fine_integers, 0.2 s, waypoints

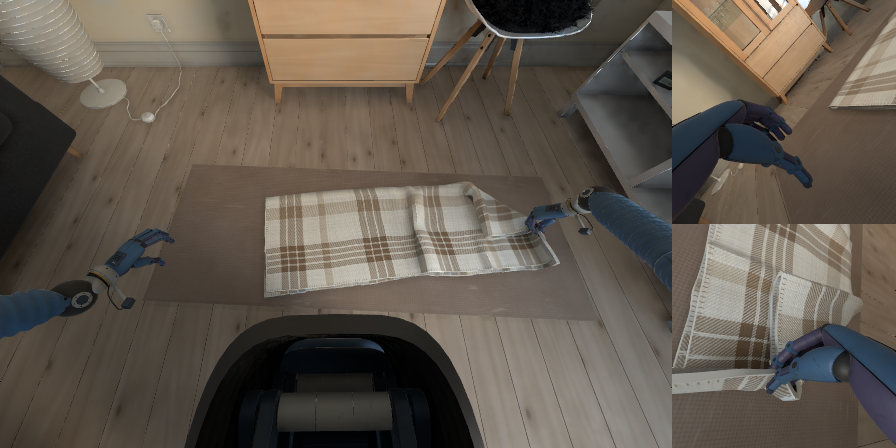R 651 -845 90, -21 -35 -91, 46 79 -41, 3, tips 12 28 144, 24 42 143, 9 48 145, -11 42 138. L 520 560 234, 39 -14 -91, -85 31 -42, 65, tips 15 -2 143, 23 -82 142, 6 -82 142, -11 -83 137. Camera 276 -1 982, 42 -1 -91, -1 -100 0
65128,-84461,9008,-7695,-28676,6103,276,1152,2768,14395,2435,4248,14279,908,4840,14499,-1051,4230,13772,52010,56024,23401,-16294,23333,-5071,6503,1496,-174,14298,2334,-8153,14243,572,-8200,14193,-1069,-8261,13705

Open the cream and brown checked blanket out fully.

64948,-85722,6185,-7696,-28630,6356,0,1751,6606,13795,1683,2393,13194,529,3192,13550,-993,3733,13545,51955,56030,23342,-16310,23334,-5100,6494,1510,-79,14263,2253,-8213,14182,621,-8246,14198,-1056,-8292,13681
